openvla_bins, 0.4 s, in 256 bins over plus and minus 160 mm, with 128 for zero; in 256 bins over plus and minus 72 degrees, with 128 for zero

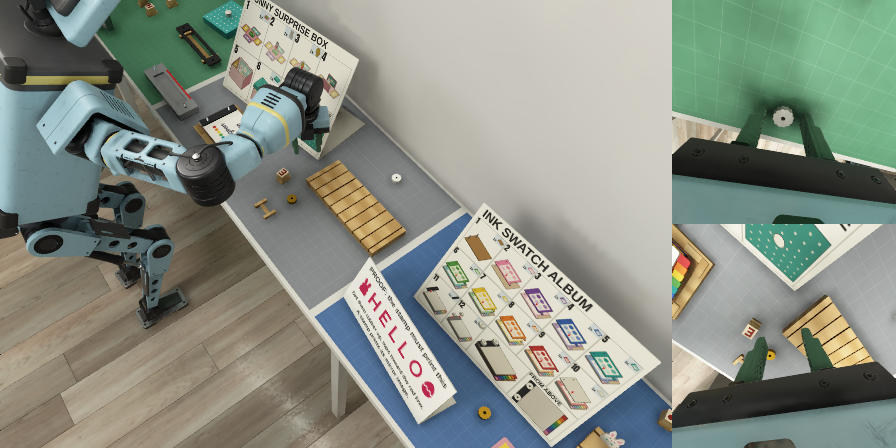R -74 -196 1373, 0 54 84, 99 -11 7, 46. L -767 -671 1785, -1 54 84, 67 63 -40, 46. Base. Camera 1168, 0 -54 -84

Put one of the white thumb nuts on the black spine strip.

128 128 128 128 128 128 107 128 128 128 128 128 128 91 128 128 128
